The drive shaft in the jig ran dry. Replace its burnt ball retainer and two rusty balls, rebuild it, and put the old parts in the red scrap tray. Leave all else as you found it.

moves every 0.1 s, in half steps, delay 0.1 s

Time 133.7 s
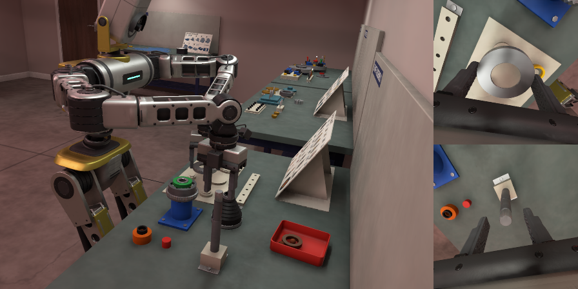C521 R509609442500600500587500450056e439556427 L498632531500600500400500504084e514553599

L461456412498504500500
L461458412500504500500e484482413
L461460412500504500500e478482415
L464466414500504500500e473486416
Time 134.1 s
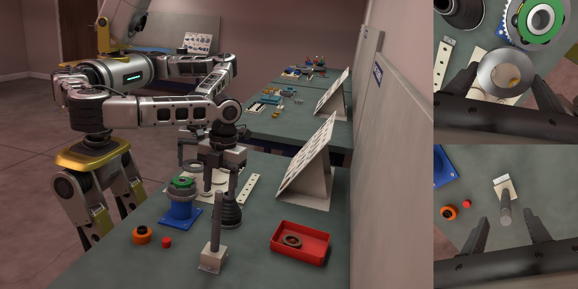C521 R509609442500600500587500450056e439556427 L490623512500600500400500507084e512550580

L468476421500506500500
L475494436498506500500
L483514455498504500500
L493528477498504500500
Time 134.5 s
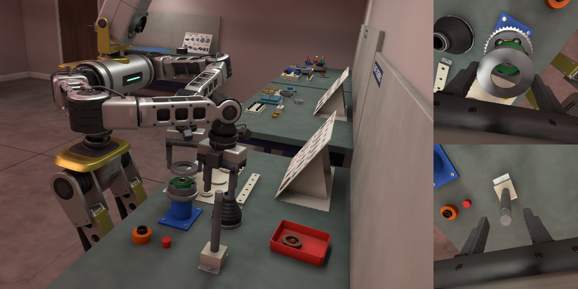C521 R509609442500600500587500450056e439556427 L483619496500600500401500510084e506549564

L499532494
L500520500
L500506500
hold
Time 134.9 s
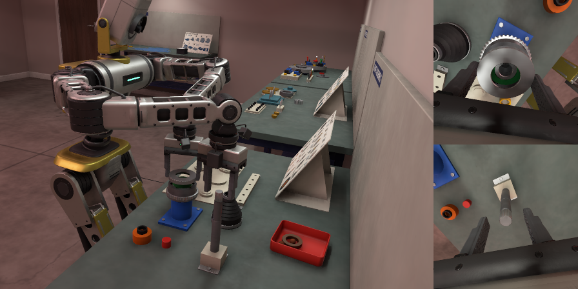C521 R509609442500600500587500450056e439556427 L483625494500600500401500512084e505552561

hold
L500502500
L500504500
L500512500
L500520502
L500524502
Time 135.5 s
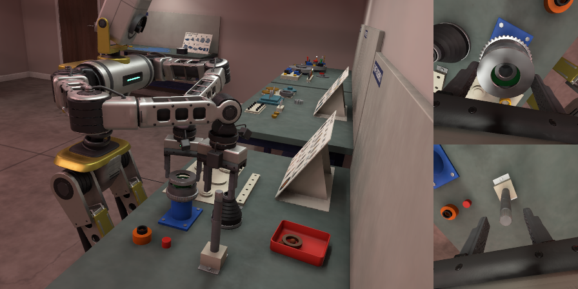C521 R509609442500600500587500450056e439556427 L483626494500600500401500512084e505553561

L500522500
L500514502
hold
hold
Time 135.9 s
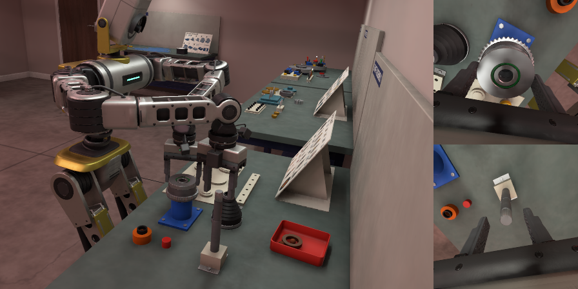C521 R509609442500600500587500450056e439556427 L483629494500600499401500512084e505555561

R499518496 L500508502
R499536494 L500504502502500500514
R499542496
R500534498 L498500502
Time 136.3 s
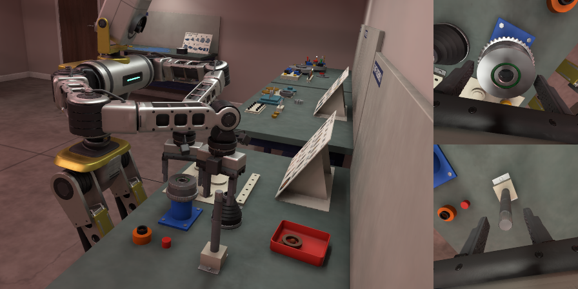C521 R509614442500600500587500450056e438558427 L483629494500600500401500512098e505555561

R500518500
R500506500 L500498500
hold
R500500500500500500460
R500500500500500500460
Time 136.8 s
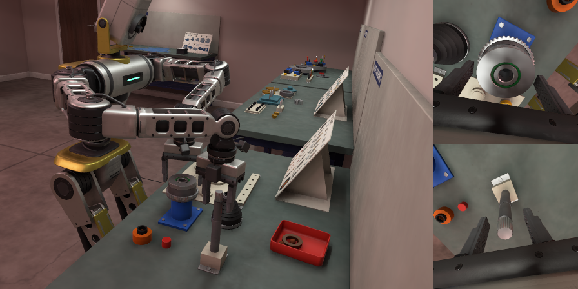C521 R509617442500600500587500450056e438560426 L483629495500600500401500512098e505555561

R500500500500500500460 L500498500
hold
hold
R500500500500500500460
R500500500500500500480
